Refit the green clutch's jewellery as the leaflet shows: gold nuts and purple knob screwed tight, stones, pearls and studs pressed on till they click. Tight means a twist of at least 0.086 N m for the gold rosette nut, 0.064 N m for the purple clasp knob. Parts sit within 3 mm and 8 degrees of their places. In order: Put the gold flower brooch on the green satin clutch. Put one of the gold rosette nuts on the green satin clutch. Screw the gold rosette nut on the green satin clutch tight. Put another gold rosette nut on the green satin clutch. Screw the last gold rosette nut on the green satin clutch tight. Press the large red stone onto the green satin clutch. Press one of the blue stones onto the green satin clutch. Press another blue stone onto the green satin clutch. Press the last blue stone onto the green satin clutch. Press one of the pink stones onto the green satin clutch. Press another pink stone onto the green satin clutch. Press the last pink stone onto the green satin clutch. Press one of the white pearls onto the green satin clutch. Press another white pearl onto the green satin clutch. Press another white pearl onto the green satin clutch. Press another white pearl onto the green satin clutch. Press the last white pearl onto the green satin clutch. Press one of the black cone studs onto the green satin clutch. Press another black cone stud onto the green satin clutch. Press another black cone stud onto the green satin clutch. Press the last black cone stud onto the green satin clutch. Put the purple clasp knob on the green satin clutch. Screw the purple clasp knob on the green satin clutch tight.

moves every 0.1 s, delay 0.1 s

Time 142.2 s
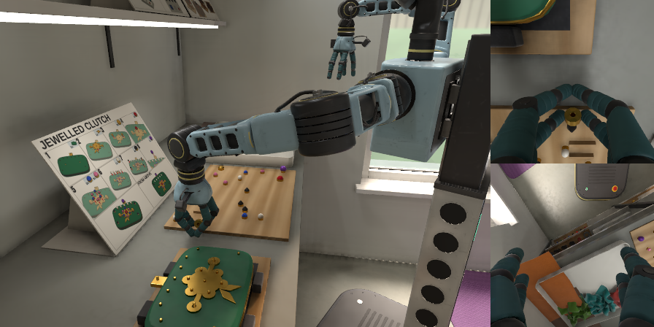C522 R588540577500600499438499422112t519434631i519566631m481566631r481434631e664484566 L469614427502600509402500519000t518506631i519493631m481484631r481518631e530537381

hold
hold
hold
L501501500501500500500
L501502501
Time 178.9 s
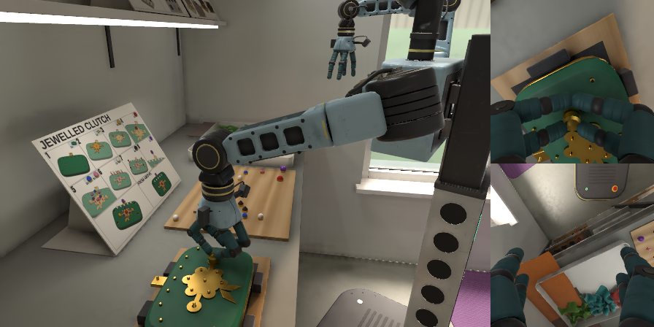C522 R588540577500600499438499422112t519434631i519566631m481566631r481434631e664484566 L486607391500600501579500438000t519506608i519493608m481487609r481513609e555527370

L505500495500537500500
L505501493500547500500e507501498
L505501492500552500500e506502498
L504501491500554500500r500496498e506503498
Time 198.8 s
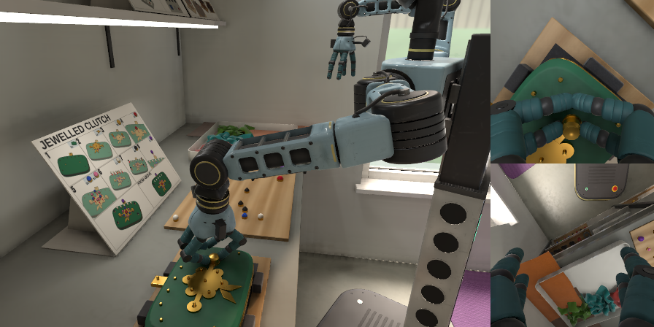C522 R588540577500600499438499422112t519434631i519566631m481566631r481434631e664484566 L481610392492598516589500546000t519505607i519494607m481483608r481515608e558535369

L502499501500506500500
L503498501500511500500
L503499501500516500500
L504499501500517500500
L503499501500513501500
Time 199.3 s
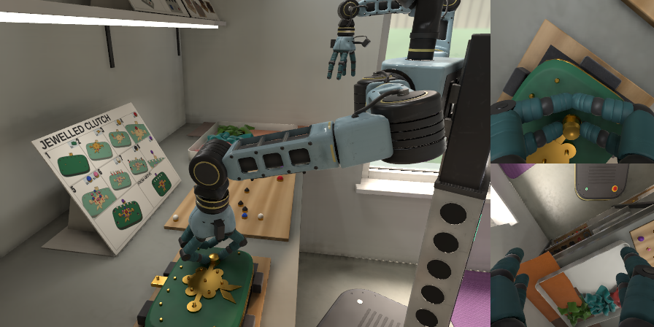C522 R588540577500600499438499422112t519434631i519566631m481566631r481434631e664484566 L481610392493598517593500538000t519505607i519494607m481483608r481515608e557535369

hold
hold
hold
hold
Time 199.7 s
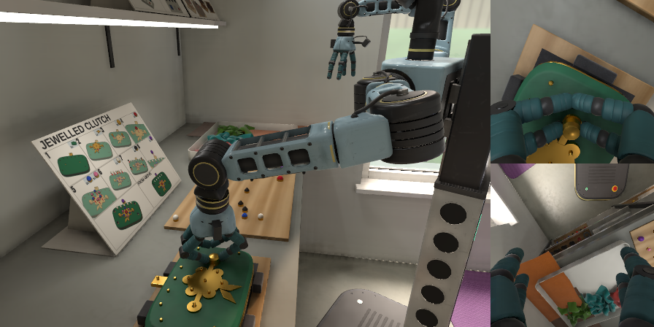C522 R588540577500600499438499422112t519434631i519566631m481566631r481434631e664484566 L482610392494598518596501527000t519505607i519494607m481483608r481515608e557535369

L503499501499509500500
L505499501499519500500
L506499501500526500500
L505498500500527500500e495504501
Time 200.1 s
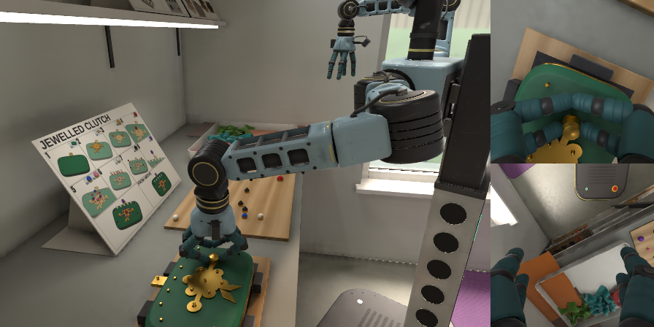C522 R588540577500600499438499422112t519434631i519566631m481566631r481434631e664484566 L483610392496598517599501516000t519505607i519494607m481483608r481515608e557535369

L504498500500520500500
hold
hold
hold
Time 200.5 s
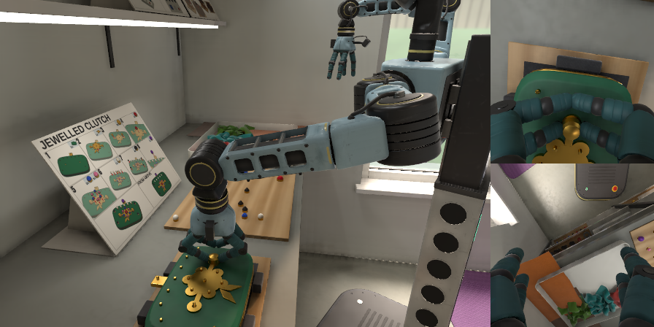C522 R588540577500600499438499422112t519434631i519566631m481566631r481434631e664484566 L484609392500598518600501494000t519505607i519494607m481483608r481515608e556536369

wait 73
Lt500498498i500505496m500509495r500492495
Lt500506501i500496500m500503498r500498498
Lt500514502i500486502m500497500r500505500
Li500484503m500495501r500506501
Lt500511501i500487502m500495500r500506501
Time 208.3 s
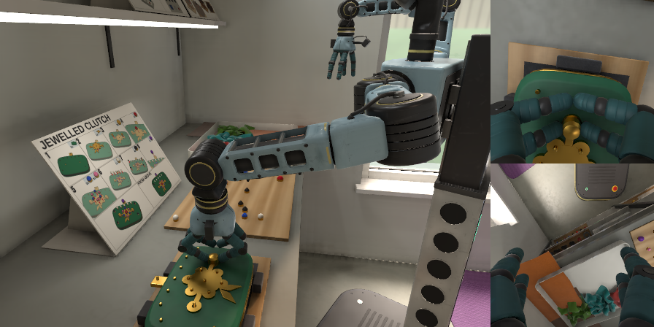C522 R588540577500600499438499422112t519434631i519566631m481566631r481434631e664484566 L483609392500598518600501494004t519511608i519491607m481482609r481517608e556536369

hold
Lr500502500
hold
hold
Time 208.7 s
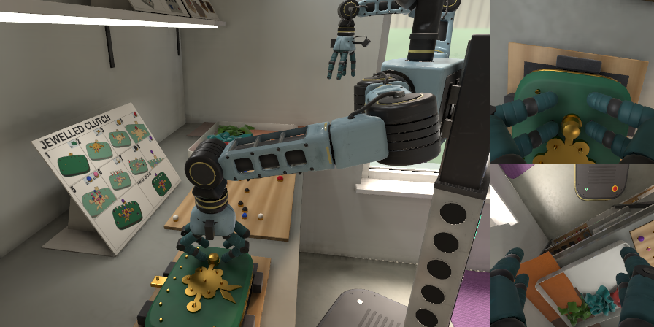C522 R588540577500600499438499422112t519434631i519566631m481566631r481434631e664484566 L484609392500598518600501494028t519522609i519478609m481478609r481522609e556535369

Lm500501500
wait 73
L499499500500489500500
L497499500500476500500
L495500499500458500500e505498499
L493500498500446500500e506497499
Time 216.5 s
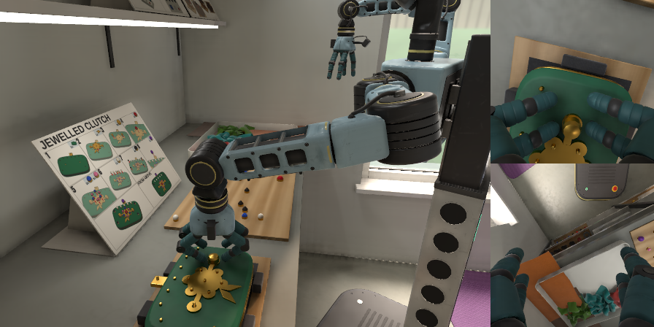C522 R588540577500600499438499422112t519434631i519566631m481566631r481434631e664484566 L483609392498598518600500509028t519522609i519478609m481478609r481522609e556535369

L493500497500445500500e506497499
L494499497500454500500e505497499
L497499497500470501500
hold
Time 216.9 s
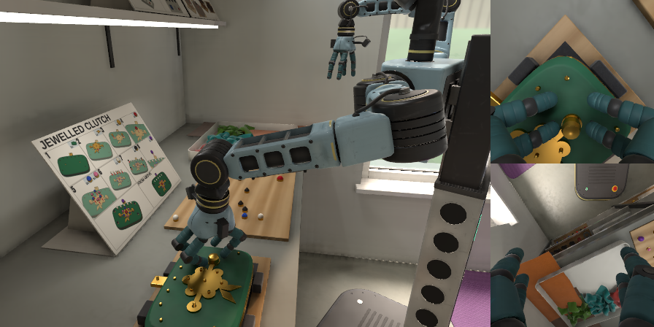C522 R588540577500600499438499422112t519434631i519566631m481566631r481434631e664484566 L480609391489598514579500561028t519522609i519478609m481478609r481522609e558534369

hold
L501499500
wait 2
Lt500495500i500505500m500505500r500495500
hold
